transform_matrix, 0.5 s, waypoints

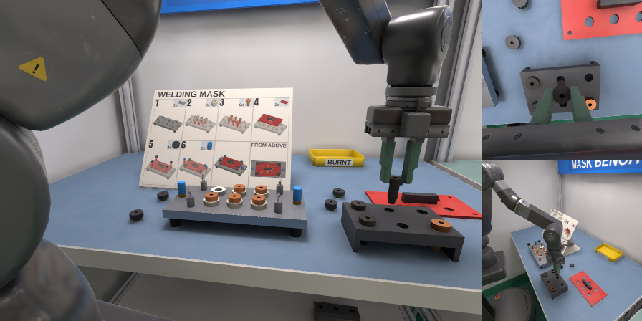R 469 -357 112, 0 0 -100, 11 -99 0, 25. Base. Camera -9 -212 265, 92 28 -28, 28 -96 -2
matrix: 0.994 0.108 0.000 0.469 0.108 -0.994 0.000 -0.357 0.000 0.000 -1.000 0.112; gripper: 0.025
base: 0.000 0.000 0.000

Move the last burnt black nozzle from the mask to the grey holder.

matrix: 0.994 0.107 0.001 0.469 0.107 -0.994 -0.004 -0.357 0.000 0.004 -1.000 0.104; gripper: 0.000
